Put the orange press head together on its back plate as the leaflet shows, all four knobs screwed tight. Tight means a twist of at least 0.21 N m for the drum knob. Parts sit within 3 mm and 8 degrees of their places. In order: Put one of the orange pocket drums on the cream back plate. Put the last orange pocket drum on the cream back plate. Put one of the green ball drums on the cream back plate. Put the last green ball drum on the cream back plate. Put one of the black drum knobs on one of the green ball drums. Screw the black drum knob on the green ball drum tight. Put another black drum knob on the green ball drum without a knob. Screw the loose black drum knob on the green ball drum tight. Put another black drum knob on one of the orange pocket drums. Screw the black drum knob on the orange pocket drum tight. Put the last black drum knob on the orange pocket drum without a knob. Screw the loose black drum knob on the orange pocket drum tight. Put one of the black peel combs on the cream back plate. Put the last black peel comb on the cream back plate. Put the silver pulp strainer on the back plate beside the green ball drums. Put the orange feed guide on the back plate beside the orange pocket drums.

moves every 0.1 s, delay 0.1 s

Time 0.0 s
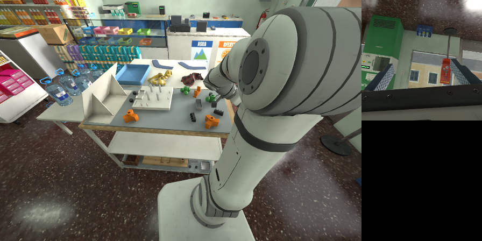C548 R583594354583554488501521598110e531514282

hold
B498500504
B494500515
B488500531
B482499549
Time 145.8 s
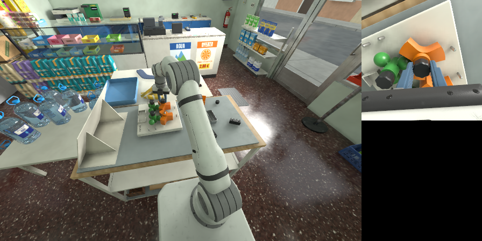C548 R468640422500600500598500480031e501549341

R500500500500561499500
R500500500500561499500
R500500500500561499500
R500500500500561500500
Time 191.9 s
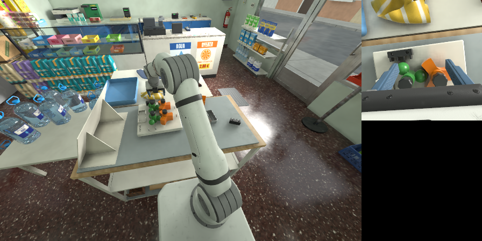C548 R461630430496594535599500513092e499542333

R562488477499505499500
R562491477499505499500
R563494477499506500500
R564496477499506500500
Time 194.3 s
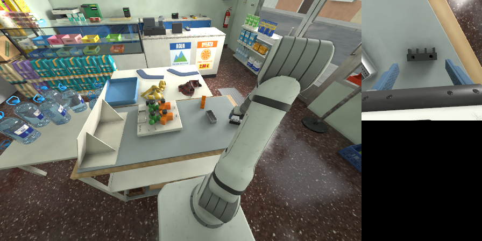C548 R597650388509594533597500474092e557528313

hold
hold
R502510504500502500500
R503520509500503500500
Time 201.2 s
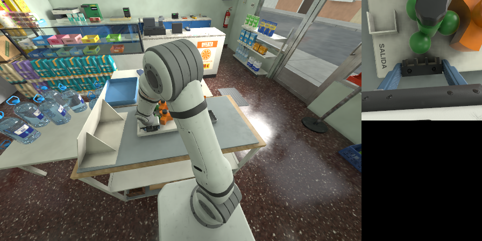C548 R453655372494594534598500519081e496528308

hold
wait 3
R500484500
R503469501500500500484
R520463505
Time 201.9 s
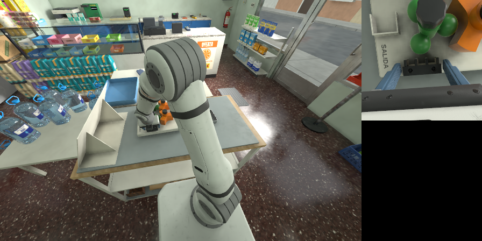C548 R453651372493594534598500519082e497527307

R538469510499500500500
R551478514498500500500
R556487516498499499500
R558493516498499499500
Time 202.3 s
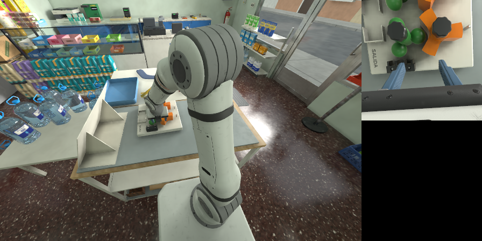C548 R470639377493594533598500520066e509521301

R559496517498500499500
R560498517497500499500
R560500516
R559502517498499499500
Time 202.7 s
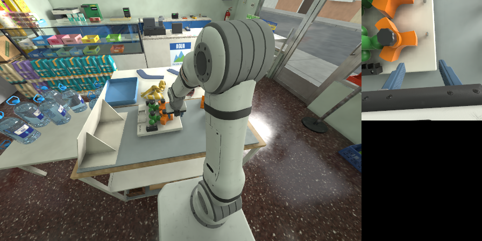C548 R495638384494595529598500521066e519519301

R560504517497499499500
R560505517
R560506518498500499500
R559507517498500499500
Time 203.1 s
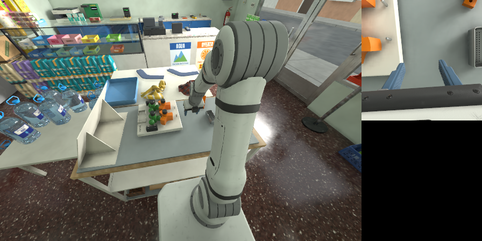C548 R520639391494596526598501522066e527520305

R559509518498499499500
R558511518498499499500
R556513518498500499500
R545516516
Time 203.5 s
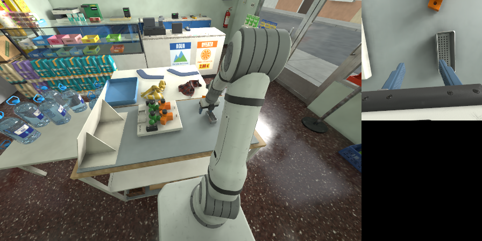C548 R545643398494597523597501523066e536524314

R532517513
R516511507
R505504502500500499500
R500500500
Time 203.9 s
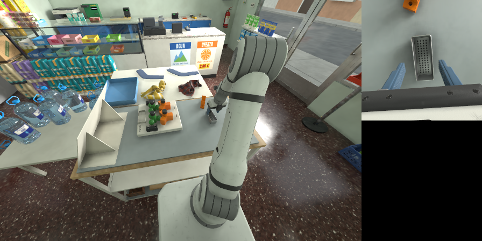C548 R557649402494597522597501522066e543529322

hold
R500502501
R501514502
R502526505500499499500
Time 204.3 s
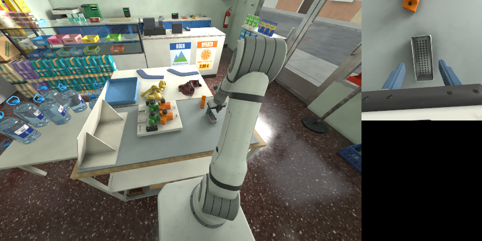C548 R557649403495597522597500522066e543529322

R501531506
R499526506
R499515503501500500500
hold
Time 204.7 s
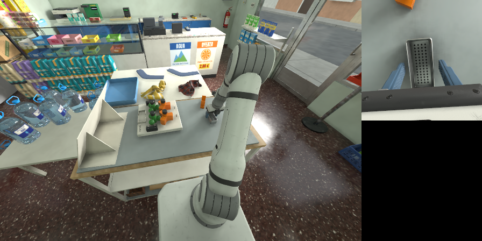C548 R557661405495598522597499523066e545535330

hold
hold
R500500500500500500466
hold
hold
